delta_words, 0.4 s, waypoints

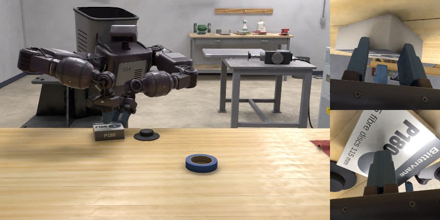R -247 479 1600, 0 100 0, -86 0 51, 0. L -208 500 1675, -34 76 -56, 85 0 -52, 42. Camera 553, 0 26 97, 100 0 0

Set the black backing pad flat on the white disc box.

R right 78 up 13 near 22 tipaway 0 open 50 L down 4 near 1 tipaway 0 close 1
